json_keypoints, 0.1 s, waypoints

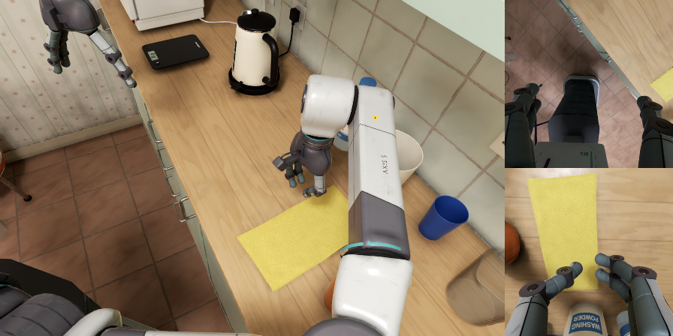R 503 -501 136, 0 0 -100, 65 76 0, 16, tips 0 -17 145, 12 16 146, -12 16 147. L 485 -75 333, 0 0 -100, 0 -100 0, 126, tips 0 75 145, 12 -74 147, -12 -74 147. Camera 88 -501 700, 59 16 -79, 31 -95 3
{"right": {"points": [503.4, -501.5, 255.6, 491.7, -515.1, 135.5, 515.0, -487.5, 135.6], "thumb": [0.0, -17.2, 145.2], "index": [11.5, 16.1, 146.3], "middle": [-11.5, 15.9, 146.5]}, "left": {"points": [485.3, -75.3, 453.3, 485.1, -148.1, 333.2, 485.0, -2.0, 333.5], "thumb": [0.0, 75.1, 145.4], "index": [11.5, -74.0, 146.6], "middle": [-11.5, -74.0, 146.6]}}

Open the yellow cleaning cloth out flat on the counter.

{"right": {"points": [503.3, -501.5, 175.6, 491.5, -515.3, 55.5, 515.1, -487.4, 55.6], "thumb": [0.0, -17.0, 145.3], "index": [11.5, 16.5, 146.4], "middle": [-11.5, 15.9, 146.9]}, "left": {"points": [485.0, -75.0, 453.9, 484.9, -147.9, 333.8, 484.8, -1.8, 334.0]}}
